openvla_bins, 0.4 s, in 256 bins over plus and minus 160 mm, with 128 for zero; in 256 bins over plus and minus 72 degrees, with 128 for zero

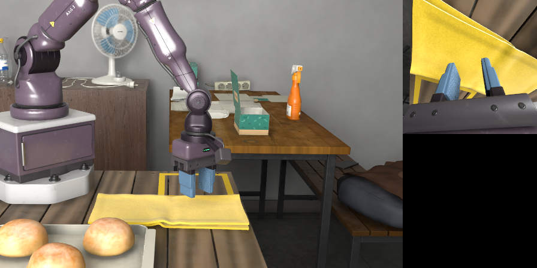R -9 110 1023, -2 97 24, -77 13 -62, 37. Camera 417, 3 -97 -24

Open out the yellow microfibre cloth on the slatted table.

101 125 105 130 74 115 81
